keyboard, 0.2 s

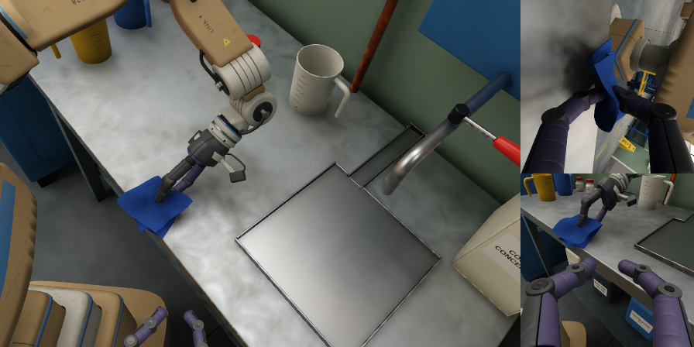R -54 606 129, 9 24 97, 100 0 -9, 24, tips 0 -21 146, 0 20 147. L -101 655 355, -63 56 -54, -30 -82 -49, 1, tips 0 9 145, 0 -8 144. Camera 1490, 10 84 53, 99 -12 0

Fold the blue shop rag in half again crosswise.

R> x1 L> d7 f1 w12 q1 l1 x1
